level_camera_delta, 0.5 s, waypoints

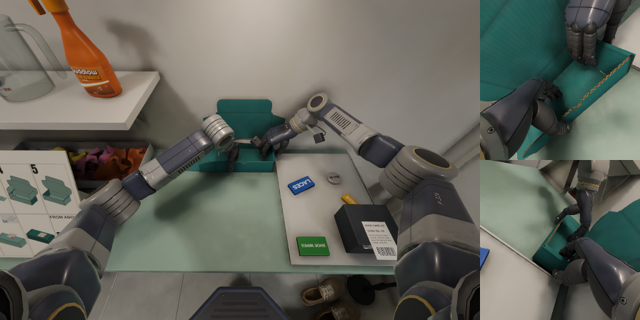R 123 530 488, -10 99 0, -99 -10 -7, 22, tips 15 37 125, 21 74 126, 4 74 126, -12 71 121, -28 65 109. L -26 540 462, -1 99 -12, -18 -12 -98, 60, tips 15 -9 124, 21 -84 126, 4 -84 125, -12 -84 122, -27 -87 109. Base. Head 0 49. Camera 562, 0 75 66, 100 0 0

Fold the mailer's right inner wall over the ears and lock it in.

R500500500500500500478t504534482i499478494m500489496r500495499l500504500 L500506500498500501485t501489500i500500500m500502501r500500500l500500500 B500500500
